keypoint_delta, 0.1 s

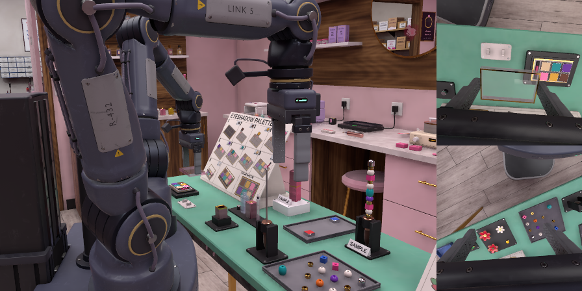R 111 158 641, 0 100 0, -12 0 99, 110. L -97 335 1341, 0 100 -1, -43 0 90, 93. Base. Camera 451, 0 19 98, 100 2 0

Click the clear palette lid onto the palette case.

R500500500500500500500500500 L479502537503500496498501507
